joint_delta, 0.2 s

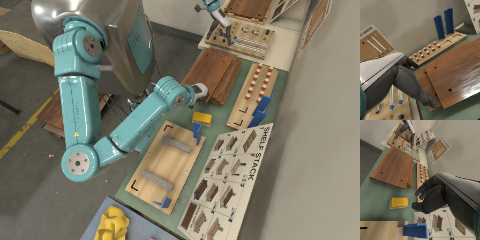R joints 24 66 -20 133 74 -68 5, 374 -233 221, -3 5 -100, 71 71 1, 20, tips 15 30 124, 21 64 125, 4 64 125. L joints 62 61 -74 119 53 -49 50, 452 183 160, -7 -23 -97, -95 32 -1, 71, tips 15 12 123, 15 -105 124, 6 -44 74. Torso joints 362. Base. Camera 404 -595 808, -12 44 -89, 99 14 -6

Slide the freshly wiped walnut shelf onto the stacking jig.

R507464477548398461658499t500500500i500500500m500500500 Lt500501500i501498500m500500500
